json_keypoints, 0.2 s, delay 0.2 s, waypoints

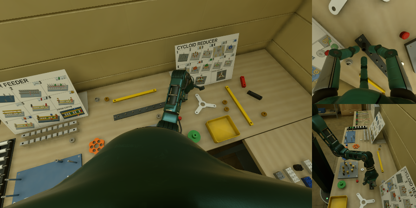R 537 -205 67, 0 0 -100, -58 82 0, 27, tips 0 -22 152, 19 11 153, -19 11 152. Base. Camera 94 -5 792, 48 -4 -88, -8 -100 0
{"arm": {"points": [537.0, -204.8, 187.1, 550.6, -223.8, 67.1, 523.4, -185.5, 67.2], "thumb": [0.0, -21.8, 152.4], "index": [18.7, 10.8, 152.8], "middle": [-18.9, 10.9, 152.4]}, "base": [0.0, 0.0, 0.000]}

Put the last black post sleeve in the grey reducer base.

{"arm": {"points": [538.2, -204.7, 160.5, 547.6, -217.2, 40.5, 529.1, -192.0, 40.5], "thumb": [0.0, -13.3, 152.4], "index": [10.7, 6.1, 152.9], "middle": [-12.7, 6.7, 152.5]}, "base": [0.1, 0.0, -0.001]}
